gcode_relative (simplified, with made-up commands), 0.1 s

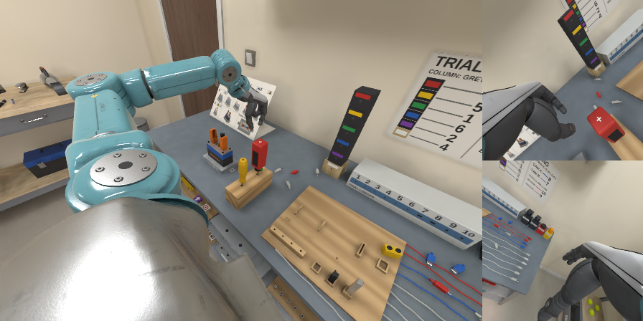R 369 -448 405, 0 0 -100, 100 0 0, 96, tips 15 -12 123, 21 106 124, 4 106 125. L 408 545 267, 2 -1 -100, -97 -23 -2, 14, tips 15 -26 124, 15 -67 126, 7 -43 74. Base. Head 61 40. Camera 87 74 584, 37 67 -65, 87 -49 0

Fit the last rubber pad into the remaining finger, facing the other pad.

T2 G91 G1 X7.0 Y-22.4 Z-0.1
